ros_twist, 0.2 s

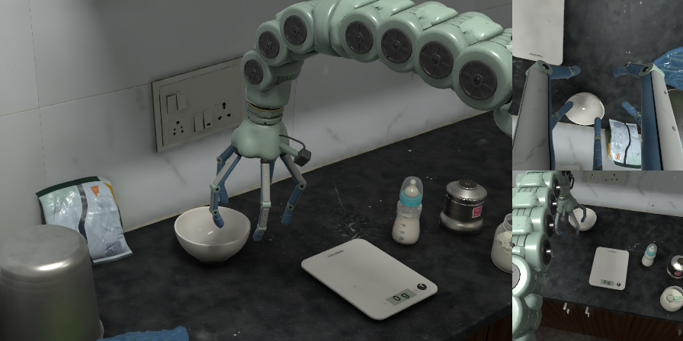R 684 60 171, 12 1 -99, 66 74 9, 107, tips 0 -63 192, 56 -18 192, 34 47 192, -34 47 192, -56 -18 192. Camera -272 813 884, 70 -55 -46, -61 -79 4

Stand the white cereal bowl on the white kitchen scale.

twist: {linear: {x: 0.083, y: -0.075, z: -0.119}, angular: {x: 0.08, y: -0.10, z: -0.53}}
gripper: {position: 0.097}
thumb: {thumb_x: 0.000, thumb_y: 0.036, thumb_z: 0.000}
index: {index_x: -0.002, index_y: -0.001, index_z: 0.000}
middle: {middle_x: 0.002, middle_y: 0.007, middle_z: -0.005}
ring: {ring_x: -0.003, ring_y: 0.007, ring_z: -0.005}
little: {little_x: 0.002, little_y: -0.001, little_z: 0.000}
